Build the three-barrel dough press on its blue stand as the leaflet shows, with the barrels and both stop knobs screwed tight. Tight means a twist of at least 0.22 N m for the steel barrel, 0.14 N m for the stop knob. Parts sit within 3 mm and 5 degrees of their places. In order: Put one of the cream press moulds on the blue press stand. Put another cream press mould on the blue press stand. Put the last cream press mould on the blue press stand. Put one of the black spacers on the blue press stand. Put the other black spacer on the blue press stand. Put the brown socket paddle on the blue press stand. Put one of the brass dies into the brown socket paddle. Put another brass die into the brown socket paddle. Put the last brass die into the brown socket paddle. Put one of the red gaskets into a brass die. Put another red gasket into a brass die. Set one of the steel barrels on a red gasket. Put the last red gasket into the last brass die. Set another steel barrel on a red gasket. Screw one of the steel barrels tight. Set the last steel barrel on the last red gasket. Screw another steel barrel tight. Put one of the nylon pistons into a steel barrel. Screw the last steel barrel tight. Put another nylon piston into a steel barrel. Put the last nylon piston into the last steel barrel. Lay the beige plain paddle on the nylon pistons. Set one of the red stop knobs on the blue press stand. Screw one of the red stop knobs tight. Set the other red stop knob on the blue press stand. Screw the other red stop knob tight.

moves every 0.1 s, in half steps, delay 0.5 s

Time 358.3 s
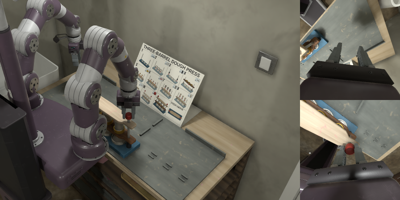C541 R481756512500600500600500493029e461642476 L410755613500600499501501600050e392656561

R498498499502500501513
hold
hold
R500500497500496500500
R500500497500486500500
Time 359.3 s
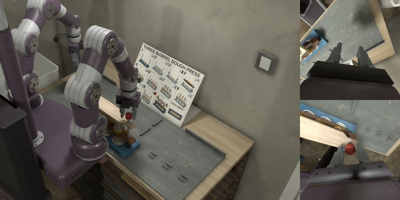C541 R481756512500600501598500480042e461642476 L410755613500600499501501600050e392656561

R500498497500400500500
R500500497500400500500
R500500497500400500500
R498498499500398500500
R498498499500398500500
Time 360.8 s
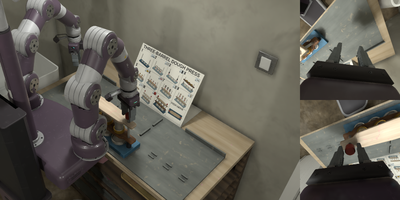C541 R481756512500600500431500572042e461642476 L410756613500600499501501600050e392656560

R500498497498398499500
R500500497500398500500
R500498497500400500500
R500498497500406500500
R498498499500416500500
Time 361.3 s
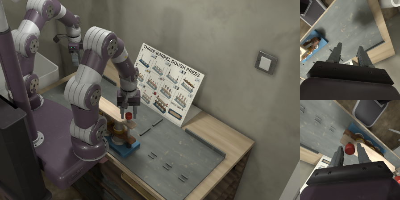C541 R481756512500600500401500485042e461643476 L410755613500600499501501600050e392657560

R498500499500438500500
R500498497500460500500
R500498497502482501500
hold
R500500497500500500500
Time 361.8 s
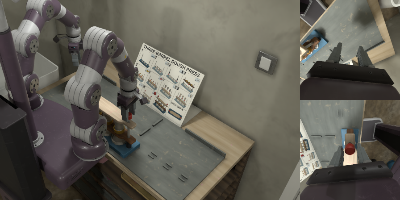C541 R481756512500600499452500412042e461643476 L410755613500600499501501600050e392657560

R500500497500500500483
hold
hold
hold
R500498497501502498500
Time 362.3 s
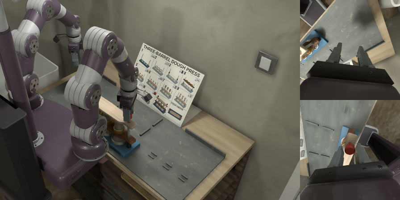C541 R481756512500600500476500403042e461643476 L410755613500600499501501600050e392657560

R500498497501512498500
R500498497500524500500
R500498497500546500500
R500498497500566500500
R500498497500582500500
R500498497500594500500
R498498499500598500500
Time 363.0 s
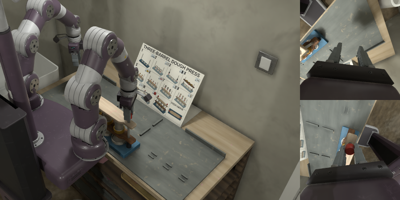C541 R481756512500600500473500404029e461643476 L410755613500600499501501600050e391657560

R498498499500598500500
R500498497500598500500
R500498497500598500500
R500498497500600500500
R500498497500600500500
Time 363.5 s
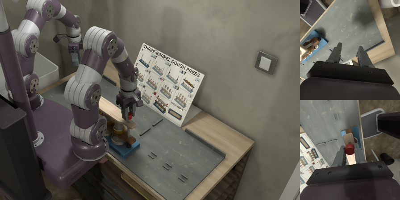C541 R481756512500600500415500448029e461643476 L410755613500600499501501600050e391657560

R500498497500598500500
R500498497500598500500
R498498499500598500500
R498498499500598500500
R498498499500598500500
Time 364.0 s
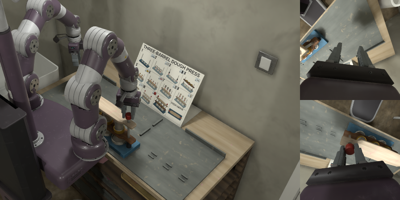C541 R481756512500600500404500529029e461643476 L410755613500600499501501600050e392657560

R497498497500600500500
R497498497500600500500
R497498497500596500500
R497498497500588500500
R497498497500578500500
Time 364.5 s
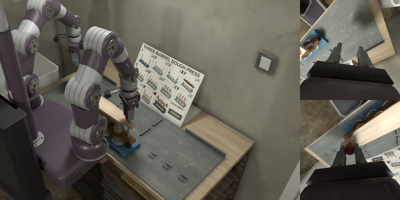C541 R481756512500600500466500594029e461643476 L410755613500600499501501600050e392657560

R497498497500556500500
R500498497500536500500
R500498497500518500500
hold
R498498496500502500500
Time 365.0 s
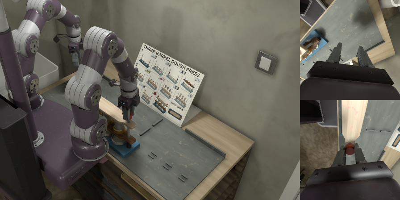C541 R481756512500600500552500585029e461643476 L410755613500600499501501600050e391657560

hold
hold
R500498497500502500500
R500498497500504500500
R500498497500508500500
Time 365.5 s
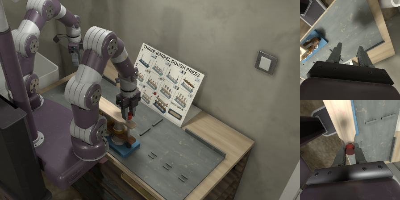C541 R481756512500600500575500566029e461643476 L410755613500600499501501600050e391657560

R500498497500508500500
R498498496500508500500
R498498496500510500500
R500498497500508500500
hold
R500498497500502500500
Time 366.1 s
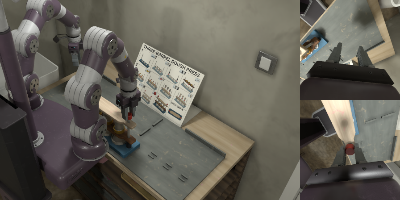C541 R481756512500600500577500564029e461643476 L410755613500600499501501600050e391657560

hold
hold
R500498497500502500519
hold
hold
hold
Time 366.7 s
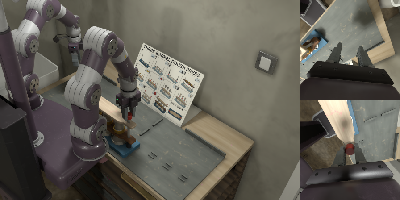C541 R481756512500600500580500560029e461643476 L410755613500600499501501600050e391657560

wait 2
R498492499
R500484497
R498470496
R501460496500500500505
R512456489
R526460480500500500506e497484476
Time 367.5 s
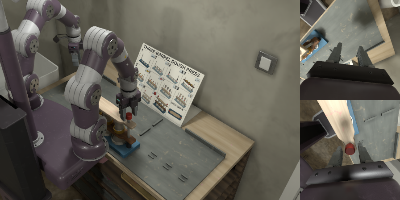C541 R481756512500600500581500559048e461643476 L410755613500600499501501600050e392657560

R549474466
R568490453500500500505
R575496448
R576496447498500499504
R576496444
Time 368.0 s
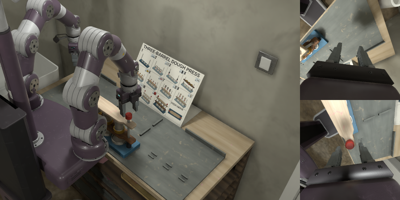C541 R483746511500600500581500559054e458639468 L410755613500600499501501600050e392656560

R574498446498500499504
R570498450
R562498453
R551498460
R541498469497500497503
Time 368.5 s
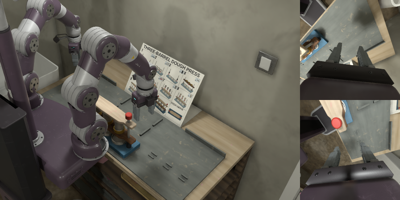C541 R499744500499600501581500559063e462638466 L410755613500600499501501600050e392656561

R528498480
R516500488
R507498492
R501498496
hold
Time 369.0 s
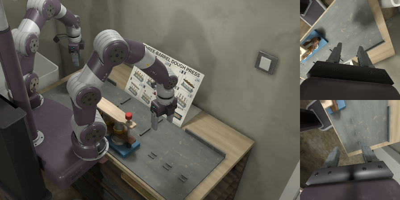C541 R517743488499600501581500559067e471640465 L410755613500600499501501600050e392656561

hold
hold
hold
hold
hold
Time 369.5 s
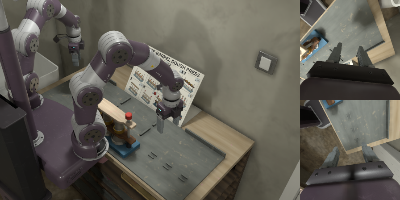C541 R522743485500600500581500559070e473641465 L410755613500600499501501600050e392656561

hold
hold
hold
hold
hold
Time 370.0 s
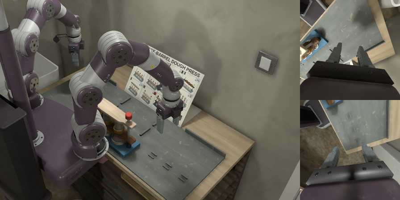C541 R522743485500600500581500559070e473641465 L410755613500600499501501600050e392656561

hold
